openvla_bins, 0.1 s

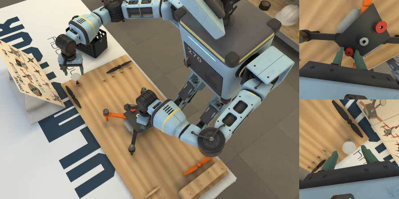R -400 -143 1335, -6 55 83, -99 5 -11, 72. L -25 117 1224, -6 55 84, 33 -78 53, 33. Base. Camera 1946, 7 -55 -83

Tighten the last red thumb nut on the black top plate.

128 128 128 128 128 128 168 128 128 128 130 105 93 76 128 128 128
